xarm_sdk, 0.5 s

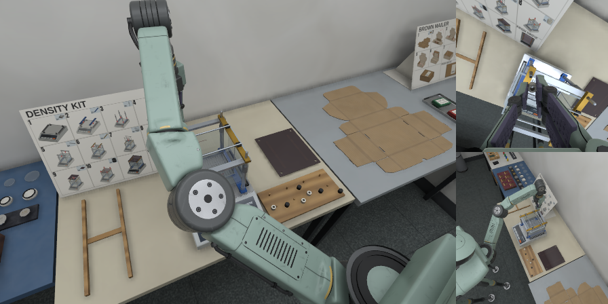R 802 57 1111, -1 -1 -100, 16 -99 1, 12. Base. Camera 325 251 1542, 50 -41 -76, -62 -79 1
arm.set_servo_cartesian([802.1, 57.2, 1110.7, 179.6, 0.4, 9.4])
arm.set_gripper_position(87)
base.move(0.0, 0.0, 0.0)

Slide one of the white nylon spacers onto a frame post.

arm.set_servo_cartesian([807.9, 60.6, 1105.8, 179.8, 0.1, 9.4])
arm.set_gripper_position(3)
